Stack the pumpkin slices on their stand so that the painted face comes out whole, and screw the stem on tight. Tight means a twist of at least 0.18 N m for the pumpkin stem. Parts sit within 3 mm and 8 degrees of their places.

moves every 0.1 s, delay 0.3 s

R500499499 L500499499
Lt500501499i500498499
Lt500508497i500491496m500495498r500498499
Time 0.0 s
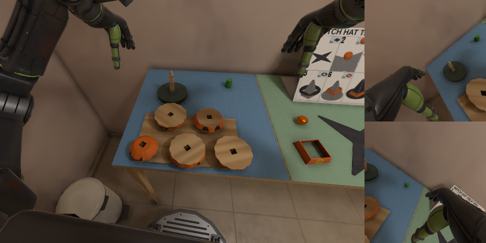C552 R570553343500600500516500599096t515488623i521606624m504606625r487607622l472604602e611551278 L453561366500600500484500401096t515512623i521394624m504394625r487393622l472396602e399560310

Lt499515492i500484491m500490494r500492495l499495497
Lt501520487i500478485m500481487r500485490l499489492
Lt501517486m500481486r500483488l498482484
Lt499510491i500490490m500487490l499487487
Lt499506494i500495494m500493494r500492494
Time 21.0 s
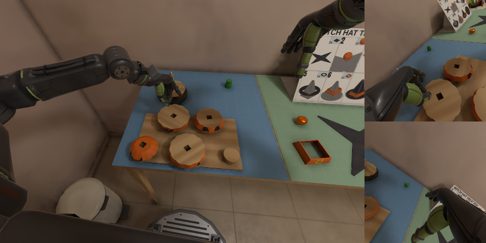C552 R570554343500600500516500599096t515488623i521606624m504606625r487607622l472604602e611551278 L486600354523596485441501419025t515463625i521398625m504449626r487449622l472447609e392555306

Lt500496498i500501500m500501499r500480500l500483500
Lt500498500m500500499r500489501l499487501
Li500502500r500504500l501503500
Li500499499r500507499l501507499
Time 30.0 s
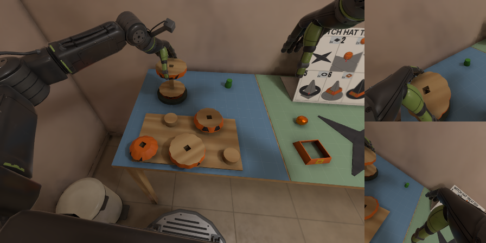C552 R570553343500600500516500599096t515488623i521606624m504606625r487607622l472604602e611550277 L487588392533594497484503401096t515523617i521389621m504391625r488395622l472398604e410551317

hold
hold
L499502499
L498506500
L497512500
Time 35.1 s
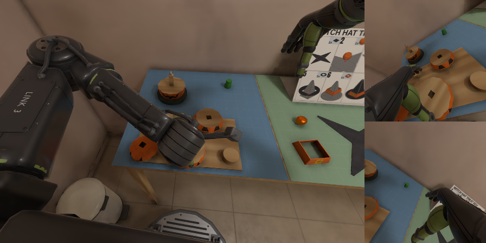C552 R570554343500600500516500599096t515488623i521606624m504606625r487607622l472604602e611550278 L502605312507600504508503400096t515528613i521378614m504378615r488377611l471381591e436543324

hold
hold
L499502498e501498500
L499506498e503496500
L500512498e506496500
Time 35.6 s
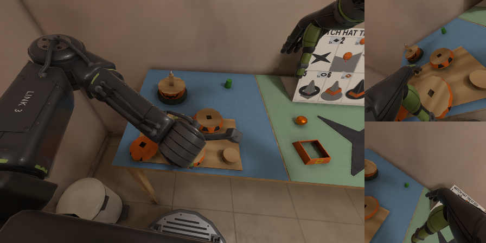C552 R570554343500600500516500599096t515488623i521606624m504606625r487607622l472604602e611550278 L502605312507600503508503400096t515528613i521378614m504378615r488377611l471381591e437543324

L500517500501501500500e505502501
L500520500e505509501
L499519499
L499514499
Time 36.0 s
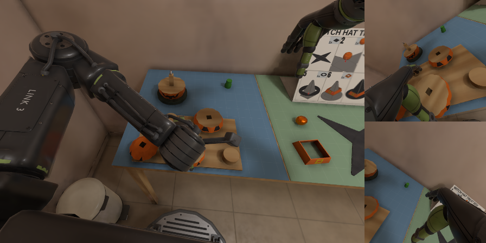C552 R570554343500600500516500599096t515488623i521606624m504606625r487607622l472604602e611550278 L502610312507600504507503400096t515528613i521378614m504378615r488377611l471381591e439542324

L499507500t500499501i500506504m500505504r500505504l501504504
L499503500
Lt500499501i500506504m500505504r500505504l501504504
Lt500498501i500505503m500506503r500505503l500505504
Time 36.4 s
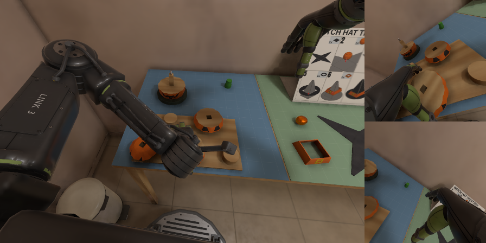C552 R570554343500600500516500599096t515488623i521606624m504606625r487607622l472604602e611550278 L502616312507600504507504400096t515528614i521379615m504378616r488378612l471382591e440546324

Lt500497502i500505503m500506503r500505503l500505504
Lt500496503i500505503m500506503r500505503l500505504
Lt500496503i500499500m499500500r500505503l500505503
Lt500495503i500498499m500498499r500504503l500504503
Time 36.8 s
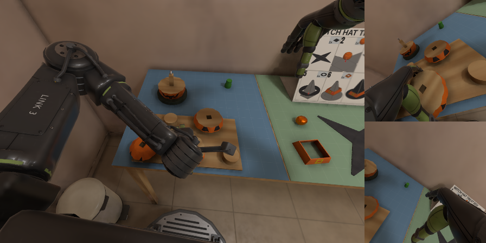C552 R570554343500600500516500599096t515488623i521606624m504606625r487607622l472604602e611550278 L502617312507600504507504400096t515525616i521386620m504386621r488385617l472389597e440547324

Lt500498501i500502501m500501500r500506503l500504503
Lt500496501i500505502m500503501
Lt500492502i500508503m500505501
Lt500489503m500504501
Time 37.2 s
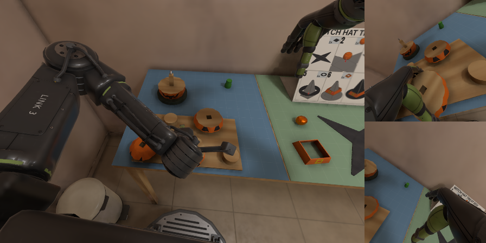C552 R570554343500600500516500599096t515488623i521606624m504606625r487607622l472604602e611550278 L502617312507600504507504400096t515521619i521386620m504386621r488391620l472394601e440547324

hold
Lt499490503i500508503m500505502r500502501l500501500
L499494500t498492502m500506502
L499487500i500509504r500503501
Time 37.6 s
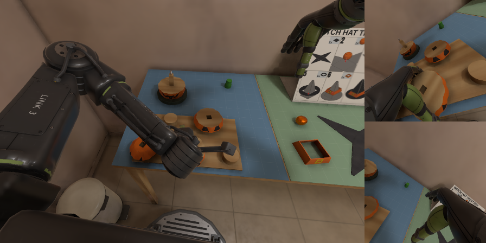C552 R570554343500600500516500599096t515488623i521606624m504606625r487607622l472604602e611550278 L502617312507600504507504400096t516518620i521388620m504387622r488392621l472396602e440547324

L498476503500501500500r500504501
L496466509500503500500
L493466524500507500500e467473492
L491472540500511500500e455477488
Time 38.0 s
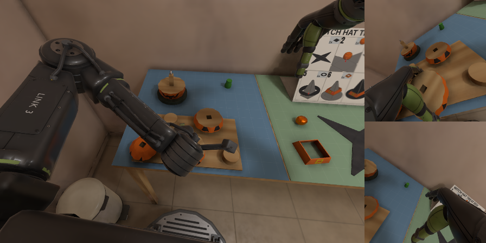C552 R570554343500600500516500599096t515488623i521606624m504606625r487607622l472604602e611550278 L501610313507600504505503400096t516517620i521387621m504387622r487392621l472397602e438543324

L490478549500513500500e452486486
L489481550500514500500t497492502r501504501e457493485
L488481549501514499500e463496485
L488481548501514499500e470498487
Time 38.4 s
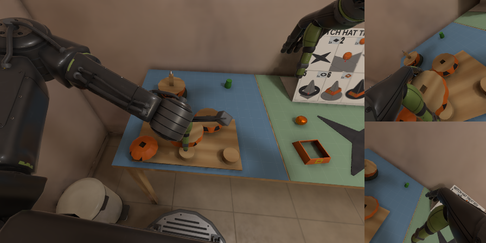C552 R570554343500600500516500599096t515488623i521606624m504606625r487607622l472604602e611550278 L499600328507600502492503400096t516517620i521387621m504387622r487392621l472397602e421534320

L489481550501514500500e479499490
L490482552500514500500e487500493
L489485552500514499500e493502497
L488487552501514499500
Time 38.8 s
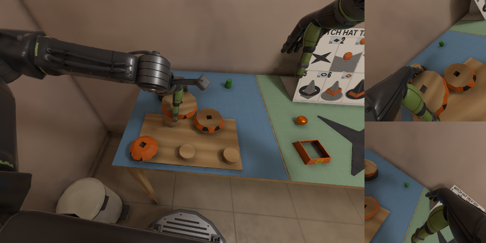C552 R570554343500600500516500599096t515488623i521606624m504606625r487607622l472604602e612550278 L495592349507600501471503404096t515518620i521388621m504387622r487392621l472397602e408533314

L487493553501513500500
L489500553501511500500
L491502547501510500500
L492501538500509500500
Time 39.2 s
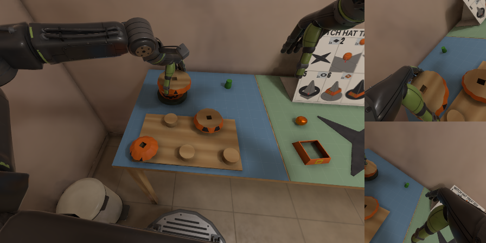C552 R570554343500600500516500599096t515488623i521606624m504606625r487607622l472604602e612551277 L490587372507600499452503413096t515518620i521388621m504387622r487392621l472397602e407535314

L494500527500506500500
L497500516501504500500
L499500507
hold
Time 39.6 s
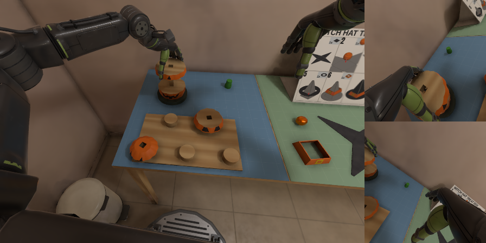C552 R570554343500600500516500599096t515488623i521606624m504606625r487607622l472604602e612551277 L487588390507600498440503420096t515518620i521388621m504387622r487392621l472397602e414540318

hold
Lt497493501i498509502m501506501r501504501
hold
L500503499500500499500
L501507500i499506503e502503501
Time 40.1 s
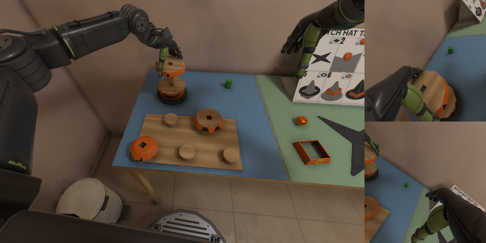C552 R570554342500600500516500599096t515488623i521606624m504606625r487607622l472604602e612551277 L487588392507600499440503420096t515518620i521388621m504387622r487392621l472397602e415541319

L501513500499500498500e502506501
L501517501499500497500e503509502
L500518500e502510502
L501514499
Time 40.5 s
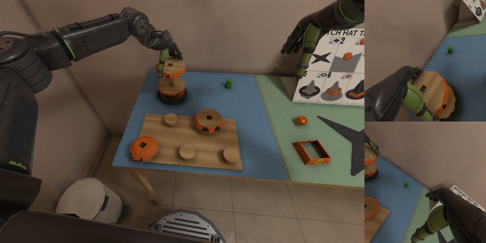C552 R570554343500600500516500599096t515488623i521606624m504606625r487607622l472604602e612551277 L487592392509600498440504420096t515518620i520389622m504387622r487392621l472397602e416543319

L500515499
L499522499
L500530500t498491502i500505501m500505501r501504501
L502524501
